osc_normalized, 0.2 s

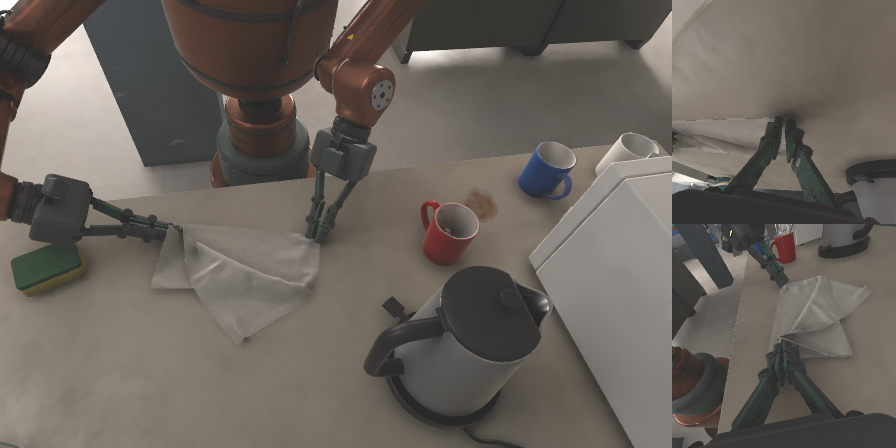R 228 -542 28, 62 58 -53, 68 -74 -1, 1. L 451 -376 24, 4 -50 -86, 100 8 0, 8. Camera 675 -750 643, -27 53 -81, 84 54 8

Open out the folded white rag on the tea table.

[-0.001, -0.002, -0.001, -0.011, 0.005, 0.000, 0.77, 0.000, 0.000, 0.000, 0.000, 0.000, 0.000, 0.87]
